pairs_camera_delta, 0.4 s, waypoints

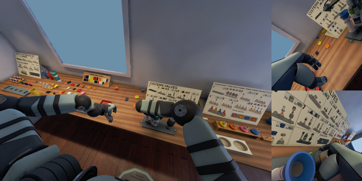R 157 206 695, 0 72 70, 93 -26 27, 53, tips 9 5 104, 18 71 105, 3 70 105, -11 66 102. L -161 163 637, 0 72 70, -36 65 -67, 28, tips 13 -19 105, 20 -59 105, 5 -60 105, -8 -34 55. Base. Head 16 44. Camera 753, 0 -72 -70

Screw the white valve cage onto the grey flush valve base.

R: position x=+0 y=-1 z=+1 rotation rx=-0.2 ry=-23.3 rz=-22.8 grip=+17 thumb thumb_x=+4 thumb_y=-7 thumb_z=+0 index index_x=+0 index_y=+10 index_z=+0 middle middle_x=+0 middle_y=+10 middle_z=+0 ring ring_x=+0 ring_y=+13 ring_z=+0 | L: position x=+0 y=+0 z=+0 grip=-1 thumb thumb_x=+0 thumb_y=+0 thumb_z=+0 index index_x=+0 index_y=+0 index_z=+0 middle middle_x=+0 middle_y=-1 middle_z=+0 ring ring_x=+0 ring_y=+0 ring_z=+0 | base forward=+0 left=+0 turn_left=+0.0
